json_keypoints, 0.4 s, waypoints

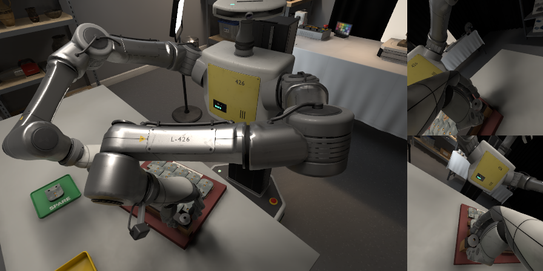R 605 -82 82, 0 -2 -100, -95 31 0, 32, tips 15 27 134, 26 75 136, 7 75 135, -11 44 71. L 578 169 82, -1 -1 -100, 95 -31 -1, 33, tips 15 -26 134, 25 -75 135, 7 -75 135, -11 -44 71. Base. Camera 772 408 589, -58 -50 -64, -63 78 -4
{"right": {"points": [605.0, -79.0, 201.7, 629.4, -89.8, 81.9, 579.8, -73.4, 81.7], "thumb": [14.7, 26.6, 133.7], "index": [26.2, 75.3, 135.6], "middle": [6.5, 74.8, 135.2], "ring": [-10.9, 43.5, 71.2]}, "left": {"points": [579.4, 170.2, 202.3, 603.0, 160.8, 82.1, 552.9, 177.3, 82.5], "thumb": [14.5, -26.1, 134.2], "index": [25.3, -74.9, 135.1], "middle": [7.2, -75.3, 135.3], "ring": [-10.7, -43.6, 71.2]}, "base": [0.0, 0.0, 0.000]}

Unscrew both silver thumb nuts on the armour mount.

{"right": {"points": [605.5, -81.5, 202.0, 629.3, -92.6, 81.9, 580.8, -71.7, 82.0], "thumb": [14.9, 26.4, 133.7], "middle": [6.5, 75.4, 135.3]}, "left": {"points": [579.8, 168.8, 202.7, 603.3, 159.9, 82.4, 554.3, 180.7, 83.1], "thumb": [14.4, -26.0, 133.7], "index": [25.4, -74.8, 134.9], "ring": [-10.7, -43.6, 71.3]}}
